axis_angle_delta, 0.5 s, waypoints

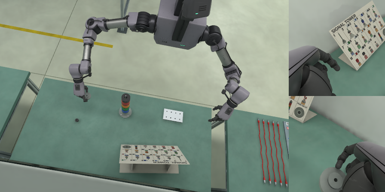R 440 -536 146, -4 19 -98, 99 11 -2, 31, tips 15 15 111, 24 78 112, 5 44 64, -12 43 57, -28 40 52. L 480 325 315, -8 -24 -97, -97 23 3, 48, tips 15 -3 124, 24 -90 126, 5 -43 74, -11 -40 66, -27 -38 59. Base. Camera 955 -166 1452, -42 3 -91, -15 98 10

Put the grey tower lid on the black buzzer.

right position: 2.3 10.0 7.8; rotation: 0.07 0.00 1.00 10.9; gripper: 1.6; thumb: 0.1 0.8 -0.2; index: -0.1 -0.9 -0.3; middle: 0.0 0.0 -0.1; ring: 0.0 0.0 0.0; little: 0.0 0.0 0.0
left position: 0.0 0.0 0.0; gripper: 4.8; thumb: 0.0 0.0 0.0; index: 0.0 0.0 0.0; middle: 0.0 0.0 0.0; ring: 0.0 0.0 -0.1; little: 0.0 0.0 0.0
